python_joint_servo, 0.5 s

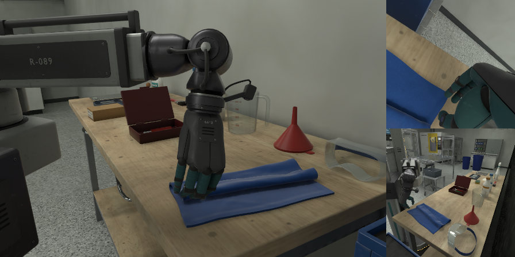R joints 85 90 10 -15 -96 63, 66 -466 70, 29 38 -88, -82 -37 -44, 24, tips 15 28 121, 21 67 123, 4 67 123, -13 67 120, -28 69 108. Torso joints 697. Camera -396 -612 311, 91 30 -27, 30 -95 -4
arm.servo_j([1.482, 1.572, 0.010, -0.257, -1.678, 1.101])
arm.gripper.move(0.024)
arm.move_thumb(0.015, 0.028, 0.121)
arm.move_index(0.021, 0.067, 0.123)
arm.move_middle(0.004, 0.067, 0.123)
arm.move_ring(-0.013, 0.067, 0.120)
arm.move_little(-0.028, 0.069, 0.108)
torso.move(0.697)

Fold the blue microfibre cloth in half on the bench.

arm.servo_j([1.265, 1.547, 0.007, -0.488, -1.776, 1.425])
arm.move_thumb(0.014, 0.027, 0.121)
arm.move_index(0.022, 0.068, 0.123)
